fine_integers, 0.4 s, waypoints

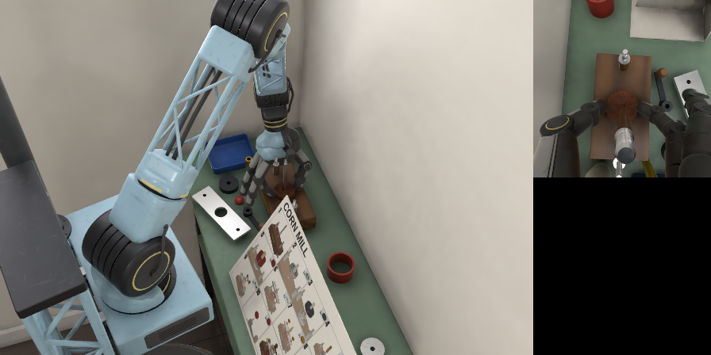R 531 208 75, -7 -38 -92, -98 19 0, 49, tips 0 -37 175, 30 105 171, 0 35 178, -30 105 171. Camera -52 -772 1482, 30 56 -77, 88 -48 -1
53094,20801,7486,17946,-21727,3627,4910,0,-3730,17544,3034,10467,17138,0,3511,17771,-3034,10469,17137

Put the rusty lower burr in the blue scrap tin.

53075,20729,9188,18209,-22037,3183,3446,0,-1728,16989,3034,9781,17560,0,601,16800,-3034,9783,17558
